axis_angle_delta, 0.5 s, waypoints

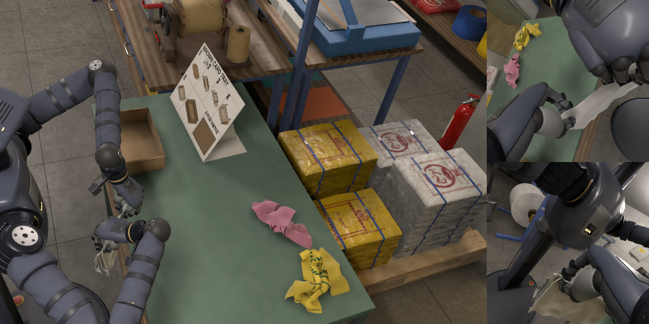R 266 -175 1029, -29 22 -93, -73 58 36, 0, tips 14 33 125, 24 48 125, 8 49 126, -10 43 56, -22 41 51. L 352 -63 1027, -25 21 -95, -74 59 32, 0, tips 16 -40 123, 23 -55 125, 7 -55 125, -11 -43 56, -22 -42 51. Base. Camera 224 -1038 2270, 33 62 -72, 93 -36 11

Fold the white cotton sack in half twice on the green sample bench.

right position: 0.0 0.0 0.0; rotation: -0.94 0.28 -0.20 0.1; gripper: 0.0; thumb: 0.3 2.5 -0.9; index: -0.4 -1.1 -0.5; middle: -0.4 -1.2 -0.8; ring: 0.0 0.0 0.0; little: 0.0 0.0 0.0
left position: 0.0 0.1 0.0; rotation: -0.21 0.70 -0.69 0.1; gripper: 0.0; thumb: 0.2 -1.9 -0.8; index: -0.1 1.0 -0.4; middle: -0.1 1.0 -0.5; ring: 0.0 0.0 0.0; little: 0.0 0.0 0.0
base: 0.0 0.0 1.1
